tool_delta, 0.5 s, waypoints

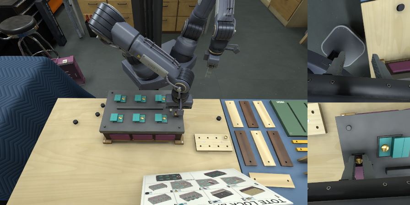R 100 623 391, -1 100 0, -100 -1 1, 14. L 285 568 619, 0 100 0, -27 0 -96, 56. Base. Camera 770, -1 81 59, 100 1 0

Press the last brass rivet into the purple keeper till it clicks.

R500500491500500499510 L500500500500500500500 B500500500
